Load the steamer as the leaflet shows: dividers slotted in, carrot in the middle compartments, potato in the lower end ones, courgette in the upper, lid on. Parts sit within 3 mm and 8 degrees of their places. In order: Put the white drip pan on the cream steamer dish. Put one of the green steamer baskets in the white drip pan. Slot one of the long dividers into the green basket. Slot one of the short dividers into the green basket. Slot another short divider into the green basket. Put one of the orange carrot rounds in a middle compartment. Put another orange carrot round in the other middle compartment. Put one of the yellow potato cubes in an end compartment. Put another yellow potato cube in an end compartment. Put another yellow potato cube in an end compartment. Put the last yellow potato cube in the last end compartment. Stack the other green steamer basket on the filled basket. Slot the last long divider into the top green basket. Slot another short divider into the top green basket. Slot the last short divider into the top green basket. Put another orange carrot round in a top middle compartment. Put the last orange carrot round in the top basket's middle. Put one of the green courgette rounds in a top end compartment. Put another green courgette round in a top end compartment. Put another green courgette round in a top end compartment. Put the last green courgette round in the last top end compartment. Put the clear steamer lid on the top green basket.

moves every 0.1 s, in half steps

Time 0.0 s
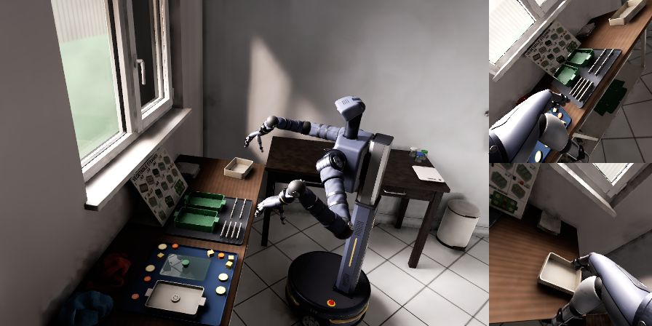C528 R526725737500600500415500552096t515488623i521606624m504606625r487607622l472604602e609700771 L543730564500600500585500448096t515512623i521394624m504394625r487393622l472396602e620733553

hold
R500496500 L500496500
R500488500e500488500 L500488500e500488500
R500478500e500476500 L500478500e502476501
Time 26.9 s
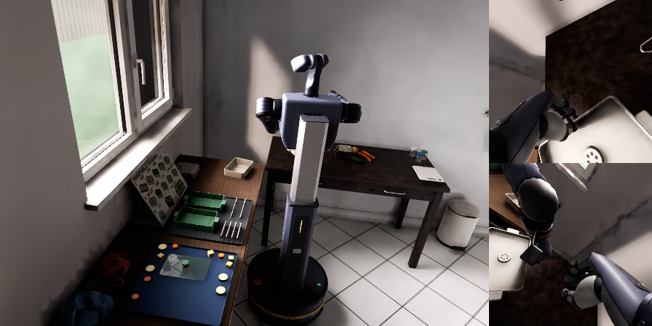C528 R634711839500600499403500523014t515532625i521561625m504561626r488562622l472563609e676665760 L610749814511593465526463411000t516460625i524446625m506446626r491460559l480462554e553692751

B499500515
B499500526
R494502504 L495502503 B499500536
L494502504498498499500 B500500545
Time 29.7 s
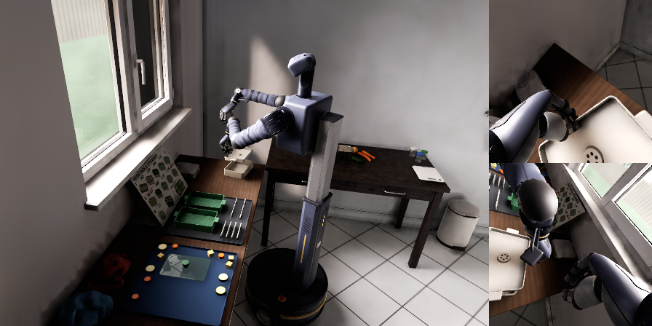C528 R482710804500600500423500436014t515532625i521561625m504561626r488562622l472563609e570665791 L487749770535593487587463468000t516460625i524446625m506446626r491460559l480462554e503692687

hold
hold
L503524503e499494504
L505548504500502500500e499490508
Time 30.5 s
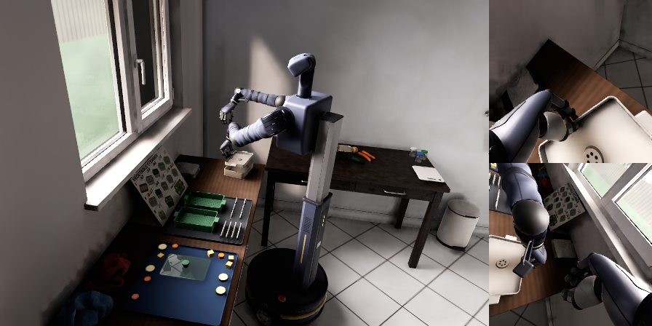C528 R482710804500600500423500436014t515532625i521561625m504561626r488562622l472563609e570665791 L489759771534593487587463467000t516460625i524446625m506446626r491460559l480462554e503690689

L500498500
hold
Le493492502
hold
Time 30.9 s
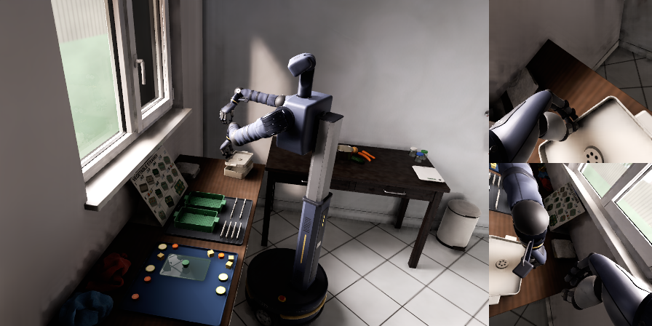C528 R482710804500600500423500436014t515532625i521561625m504561626r488562622l472563609e570665791 L489758771534593487587464467000t516460625i524446625m506446626r491460559l480462554e502688689

hold
hold
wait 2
L499498497
hold
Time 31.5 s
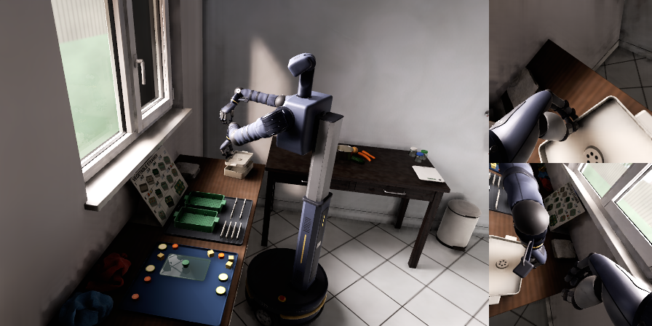C528 R482710804500600500423500436014t515532625i521561625m504561626r488562622l472563609e570665791 L488758771534593487587464467000t516460625i524446625m506446626r491460559l480462554e502688689

L501498498
hold
hold
L501506498501502503500e495500496
L501514496503504503500e490502492
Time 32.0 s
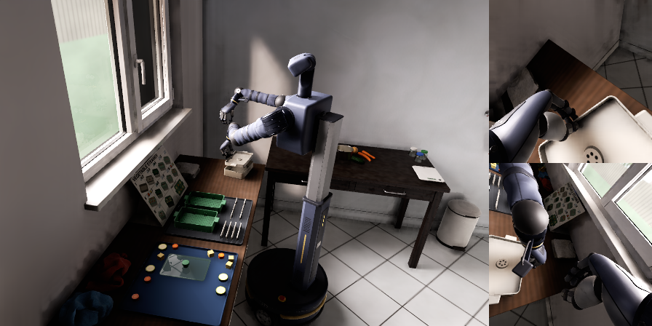C528 R482710804500600500423500436014t515532625i521561625m504561626r488562622l472563609e570665791 L489759771533594487587465466000t516460625i524446625m506446626r491460559l480462554e501688689

L501516496503504503500e492502491
L503516497503504503500e497504491
L503516497503504503500e496502494
L501516496501502503500e496500499
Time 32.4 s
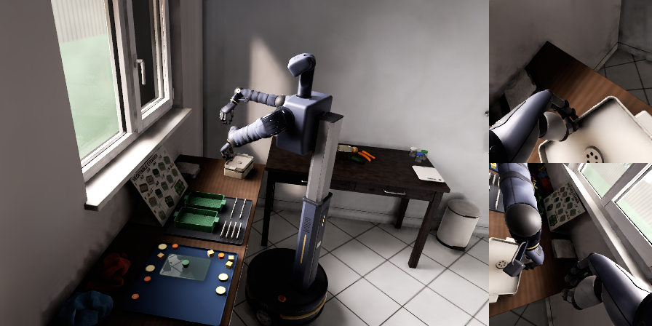C528 R482710804500600500423500436014t515532625i521561625m504561626r488562622l472563609e570665791 L489763770530595489587468463000t516460625i524446625m506446626r491460559l480462554e500689687

L501512498e499496502
L500508500e501494504
L500504500e499494504
L500502500e497494501
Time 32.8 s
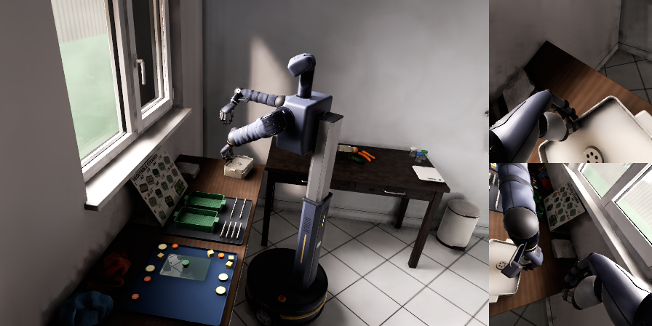C528 R482710804500600500423500436014t515532625i521561625m504561626r488562622l472563609e570665791 L489766770529595489587469462000t516460625i524446625m506446626r491460559l480462554e500688688

Le497492501
L501500498
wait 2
Ll499500500
hold
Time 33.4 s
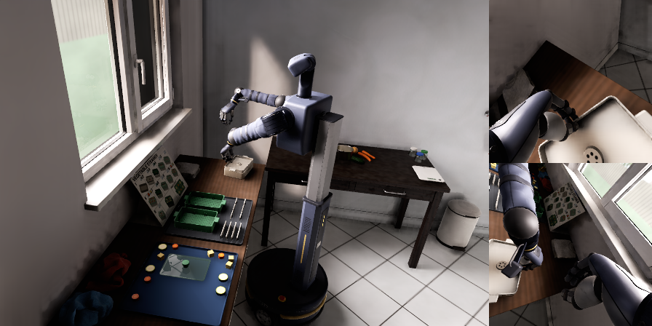C528 R482710804500600500423500436014t515532625i521561625m504561626r488562622l472563609e570665791 L489766770529595489587469462000t516460625i524446625m506446626r491460559l479462554e499688688

L501500498500500500500t502477490i498510496m500509495
Lt501492498i499503499m500503499l501500500
Lt500501500i500499500m500499500l501500500
Lt500502500i500498500m499498500
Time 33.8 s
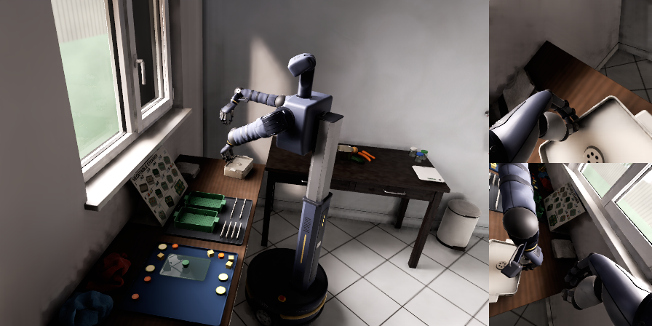C528 R482710804500600500423500436014t515532625i521561625m504561626r488562622l472563609e570665791 L489766770529595489587469462001t516461625i524446625m506446626r491460559l479462554e499688688

Lt500503499i500497500m499496500
Lt500503499i500496500m500495500
Lt500509499i500490500m500488500r500500502l500500502
Lt499507500i500493500m501488500
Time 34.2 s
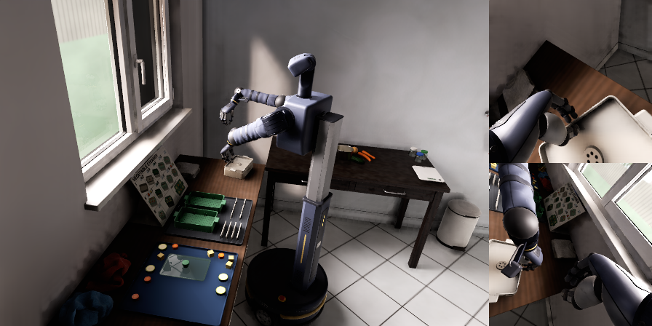C528 R482710804500600500423500436014t515532625i521561625m504561626r488562622l472563609e570665791 L489766770529595489587469462015t516468624i524439625m506438626r491460560l479462555e499688688

Lm501493499r499499504l500499504
Lm501500499r499500504
L500500500m500502500r500500504l500499503
Lm500502500r500500502
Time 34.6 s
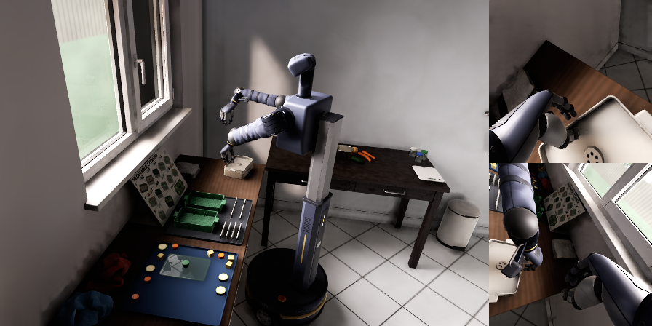C528 R482710804500600500423500436014t515532625i521561625m504561626r488562622l472563609e570665791 L489766770529595489587469462021t515471624i524436625m507435625r490460564l479461558e499688688

L501496498r500500502
L497476491500502500500
L492456479500508500500e452486467
L482454448500520500500e427486436
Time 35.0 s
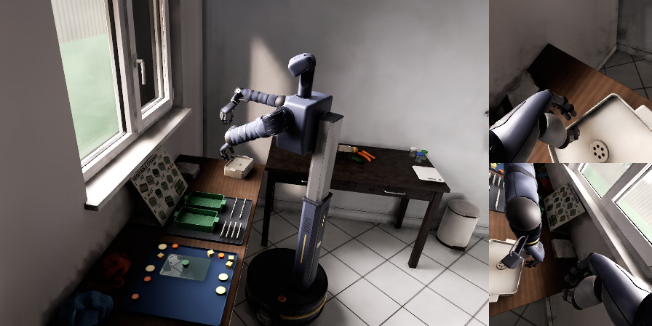C528 R482710804500600500423500436014t515532625i521561625m504561626r488562622l472563609e570665791 L488760766528595488586469458020t515471624i524436625m507436625r490460566l479461559e494686684

L475464416500532500500e418492405
L471472404499536497500e425492397
L473478405499536497500e437488399
L475484405499536497500
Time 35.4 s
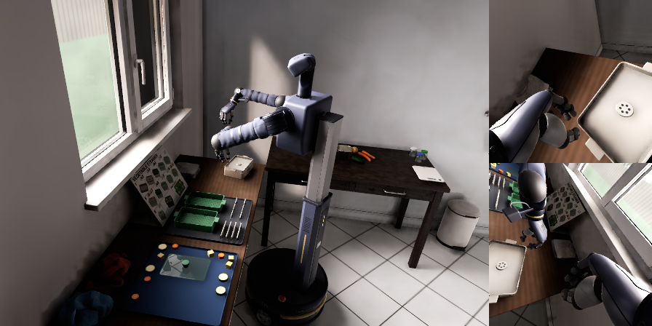C528 R482710804500600500423500436014t515532625i521561625m504561626r488562622l472563609e570665791 L481754745524595481572469437020t515471624i524436625m507436625r490460566l479461559e478684663

L474488407498538499500
L474494407498538499500
L472500406498536499500
L472506406499536497500
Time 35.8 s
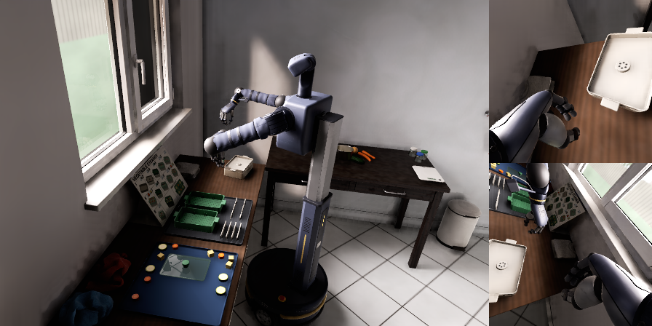C528 R482710804500600500423500436014t515532625i521561625m504561626r488562622l472563609e570665791 L476753727518595475554469422020t515471624i524436625m507436625r490460566l479461559e470681642

L471510408499536497500e484474415
L470512406498536499500e489470418
L472512406498536499500e495474418
L477514406498536499500e501476420
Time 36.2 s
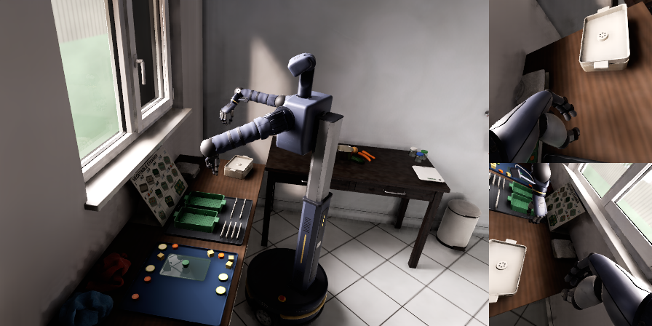C528 R482710804500600500423500436014t515532625i521561625m504561626r488562622l472563609e570665791 L469756704510595469527468409020t515471624i524436625m507436625r490460566l479461559e468675623

L477514406500536500500e504474425
L475514405500536500500
L474512407500536500500
L477514410498536499500
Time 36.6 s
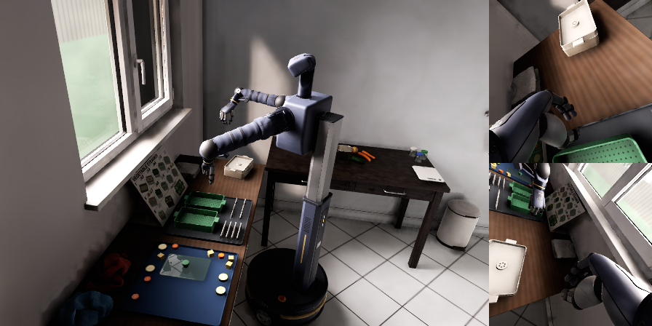C528 R482710804500600500423500436014t515532625i521561625m504561626r488562622l472563609e570665791 L463758683501595468502468405020t515471624i524436625m507436625r490460566l479461559e470670607

L479514417498532499500
L483514442500524500500
L490516467500514500500
L495512484
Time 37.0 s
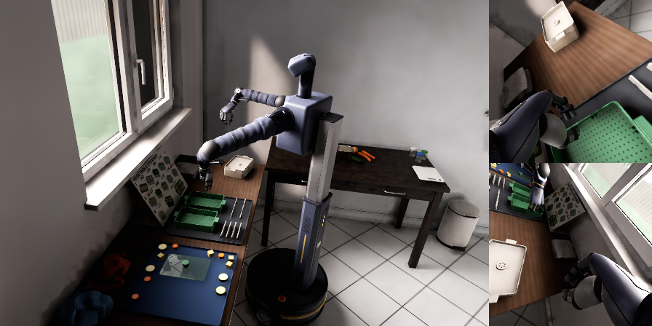C528 R482710804500600500423500436014t515532625i521561625m504561626r488562622l472563609e570665791 L460761672496595468487468406020t515471624i524436625m507436625r490460566l479461559e472667599

L498504493498502499500
hold
L500500500
hold
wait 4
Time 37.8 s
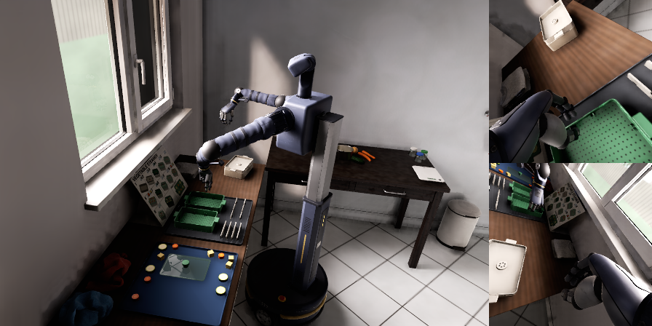C528 R482710804500600500423500436014t515532625i521561625m504561626r488562622l472563609e570665791 L460762671496594467486467407020t515471624i524436625m507436625r490460566l479461559e472667599

L501500503
hold
hold
hold
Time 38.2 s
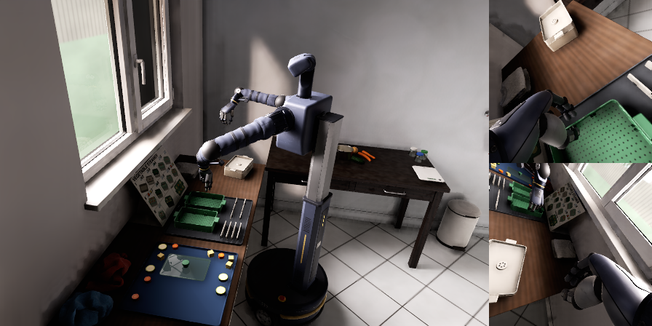C528 R482710804500600500423500436014t515532625i521561625m504561626r488562622l472563609e570665791 L460762672496594467486467407020t515471624i524436625m507436625r490460566l479461559e472667599

L504522501501502503500t500497500m500501500
L508544501501504503500t501488497i499505499m500505498r500500498l500500499
L506548500t501497499i500501500m500501500r500500499l500500501
L502540501t501488496i499506498m499506498r500500498l500500499
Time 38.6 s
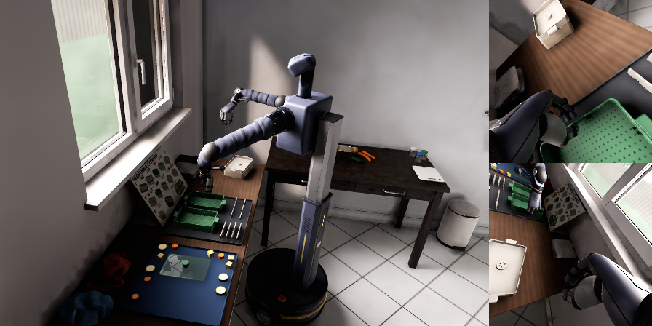C528 R482710804500600500423500436014t515532625i521561625m504561626r488562622l472563609e570665791 L461769672494595468485467407010t515464623i523439625m507439624r490460565l479461559e472671602

L500522500t500505502i500500501m500500502r500500501l500500501
L502506501t500496499i500502499m500502499r500499500l500500499
Lt501487495i499505498m500505497r500499498l501500498
L500500500t500503501i501499501m500499501r500500501l501500500
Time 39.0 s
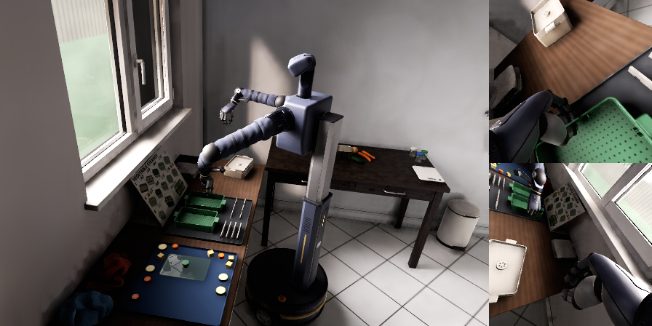C528 R482710804500600500423500436014t515532625i521561625m504561626r488562622l472563609e570665791 L461772672494595468485468407002t516459622i523442623m506442623r490459564l479461558e473673603

Li501499502m500501502
Lt500503501i500497501m500498501
Lt501486496i499506498m500507497r500500498l500500499
Lt503474490i498511496m499511495r500500497l500500497
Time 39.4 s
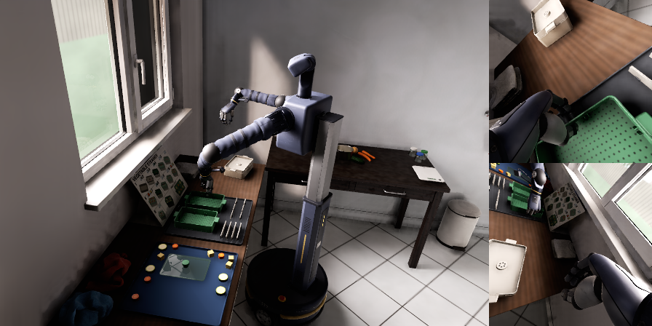C528 R482710804500600500423500436014t515532625i521561625m504561626r488562622l472563609e570665791 L461772672494595468485468407002t516459622i523442624m506442624r490460565l479461558e473673603

Lt503475490i498512496m499512495
Lt502480491r500500497l501500497
Lt502479490m500511494r500500497
Li499510496m500512494l501499498
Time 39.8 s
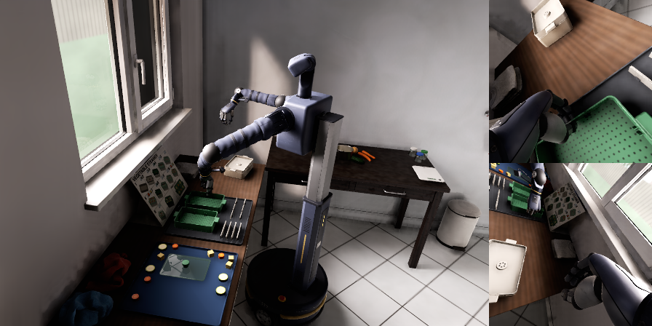C528 R482710804500600500423500436014t515532625i521561625m504561626r488562622l472563609e570665791 L461772672494595468485468407000t516458622i522443624m506443624r490460561l479461555e473673603

L500498500500500500500r500500497l500500498
L502500501l500500498
hold
Lr500499498l500499498
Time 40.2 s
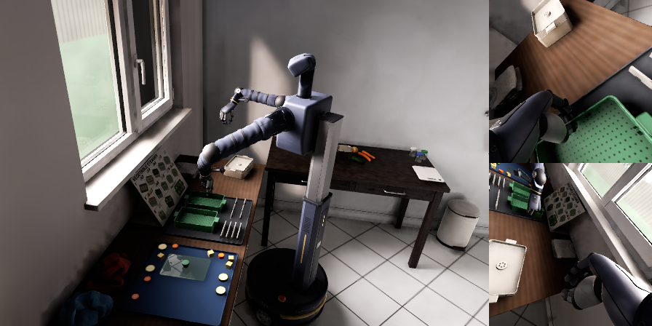C528 R482710804500600500423500436014t515532625i521561625m504561626r488562622l472563609e570665791 L461772672494595469485468406000t516458622i523444624m507443624r490460559l479460553e473673602

hold
hold
Ll501502502
hold
hold
Ll501501501
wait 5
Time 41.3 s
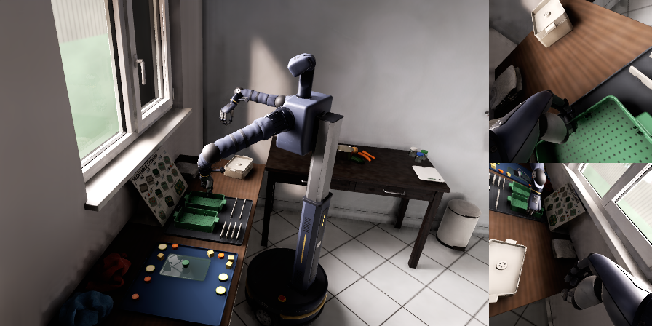C528 R482710804500600500423500436014t515532625i521561625m504561626r488562622l472563609e570665791 L461772672494595469485468406000t516458622i523444624m507443624r491459558l480462554e473673602

L502476507500498500500
L506454519500494500500e492478499
L511450550498480499500
L520454580498468499500
